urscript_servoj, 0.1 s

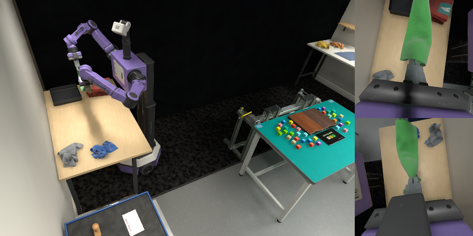R joints 154 42 52 109 -5 -77 -19, 423 -72 1261, 3 50 -87, 100 -6 0, 2. L joints 98 57 110 109 86 111 -73, 434 140 1220, -5 -48 -88, -99 12 0, 2. Torso joints 810. Base. Camera 761 1651 2219, -47 -60 -65, -83 56 8
servoj([2.6884, 0.7273, 0.9124, 1.8993, -0.0918, -1.3358, -0.3276]) # right
rq_move(249) # right
servoj([1.7095, 0.9918, 1.9162, 1.8959, 1.5032, 1.9286, -1.2800]) # left
rq_move(250) # left
set_torso([0.810])
set_base([0.000, 0.000, 0.0000])

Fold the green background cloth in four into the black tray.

servoj([2.6795, 0.7669, 0.8970, 1.9419, -0.1240, -1.2823, -0.3484]) # right
rq_move(246) # right
servoj([1.8132, 0.9398, 1.8472, 1.8644, 1.4060, 2.0615, -1.3193]) # left
rq_move(255) # left
